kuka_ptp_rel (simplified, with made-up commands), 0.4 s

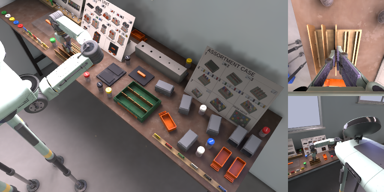R joints 16 104 -89 104 -76 88 -2, 617 298 41, 0 0 -100, 100 0 0, 2. Torso joints 586. Base. Camera 127 -807 1143, 41 37 -83, 67 -74 0

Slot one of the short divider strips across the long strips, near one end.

PTP_REL {A1 0.19, A2 2.63, A3 3.26, A4 -1.60, A5 3.31, A6 2.89, A7 -0.88}
GRIP(0.2)
